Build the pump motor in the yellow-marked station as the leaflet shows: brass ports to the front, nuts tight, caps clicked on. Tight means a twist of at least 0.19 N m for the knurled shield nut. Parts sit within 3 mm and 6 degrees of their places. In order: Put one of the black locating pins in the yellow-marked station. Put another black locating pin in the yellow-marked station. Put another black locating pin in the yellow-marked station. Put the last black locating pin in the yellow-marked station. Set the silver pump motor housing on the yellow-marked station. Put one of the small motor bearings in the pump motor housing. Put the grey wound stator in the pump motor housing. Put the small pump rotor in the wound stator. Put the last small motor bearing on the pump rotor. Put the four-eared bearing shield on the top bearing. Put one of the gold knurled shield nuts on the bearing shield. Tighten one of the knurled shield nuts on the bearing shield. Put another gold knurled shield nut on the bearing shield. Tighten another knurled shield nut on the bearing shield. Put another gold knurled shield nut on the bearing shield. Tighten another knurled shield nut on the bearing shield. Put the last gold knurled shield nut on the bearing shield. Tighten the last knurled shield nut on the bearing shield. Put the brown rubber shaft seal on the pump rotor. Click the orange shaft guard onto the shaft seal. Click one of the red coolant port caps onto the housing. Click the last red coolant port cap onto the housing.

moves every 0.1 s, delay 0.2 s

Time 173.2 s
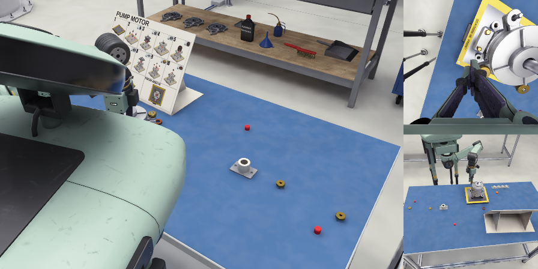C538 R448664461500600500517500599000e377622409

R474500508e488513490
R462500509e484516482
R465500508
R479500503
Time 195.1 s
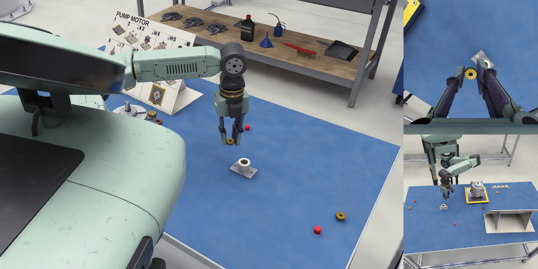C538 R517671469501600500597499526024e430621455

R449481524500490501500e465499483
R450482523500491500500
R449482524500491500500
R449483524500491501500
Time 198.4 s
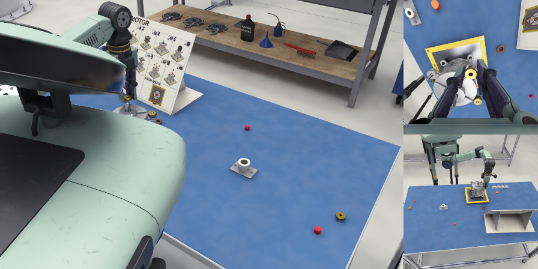C538 R440659504500600500573500569024e391623432

R500506500
R500506500
R500506500
R500505500
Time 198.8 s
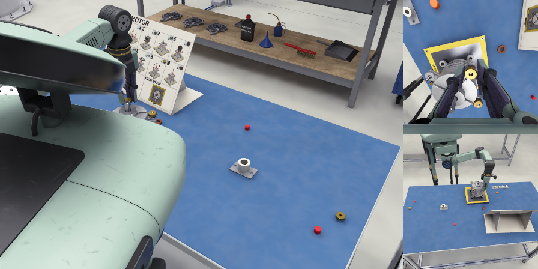C538 R440662504500600500573500569024e391624432

hold
hold
R500501501500509500500
R501501501500518500500
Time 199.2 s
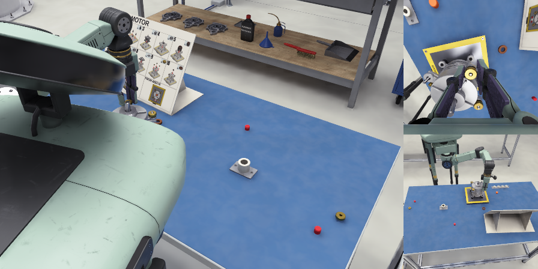C538 R440663504500600500573500569024e390625432

R501501502500523500500
R501501501501524500500
R502501501501524500500
R501501501500522500500
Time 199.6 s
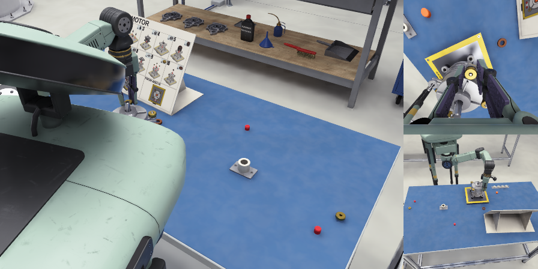C538 R440663504500600500587500549024e390626433

R501501501500515500500
R501500501500506500514
R500500501500501500506
hold
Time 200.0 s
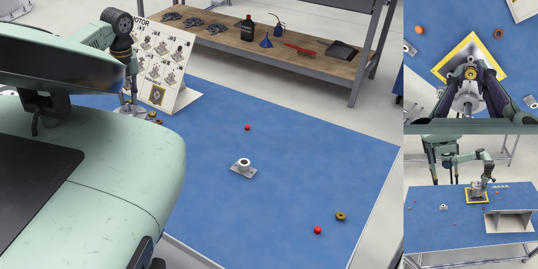C538 R441663504500600500597500525024e390628434

hold
R500498500
R500492500
R500486500500502500495
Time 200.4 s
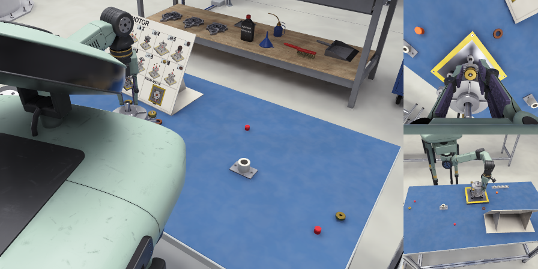C538 R441663504500600500597500525030e391628434

R497487501500510500500
R495492503500520500493
R493498504500532500500e500501501
R493500504500542500493e499499498
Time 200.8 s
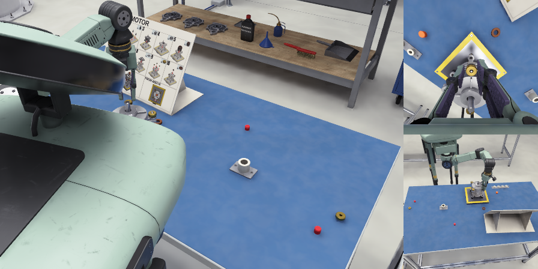C538 R440658505500600500599500516024e391626434

R493500504500547500500e499500499
R493500504500548500493e500495497
R494500503500547500500e500496498
R493500503500548500495
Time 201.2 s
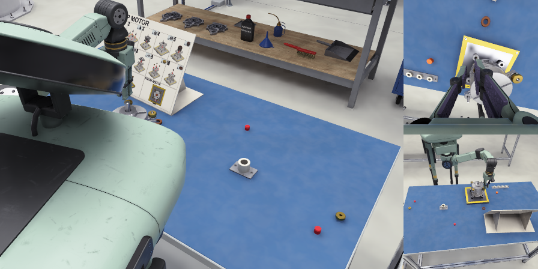C538 R437658506500600500591500459014e391626434

R493500504501547500500
R493501505501544500494e499499498
R493503504500534501500e500494497
R494507503500523501500e499499498
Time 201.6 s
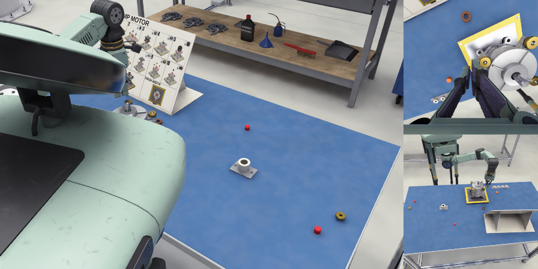C538 R434658508501600500545500411002e391627434

R497514502500512500500
R500518500
R505512497
R511505495
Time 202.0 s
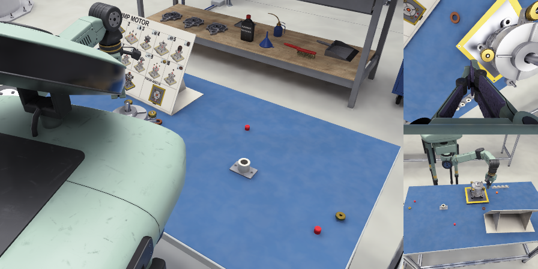C538 R432662509500600500518500402000e391627434

R513500496
R511500498
R507499499
hold
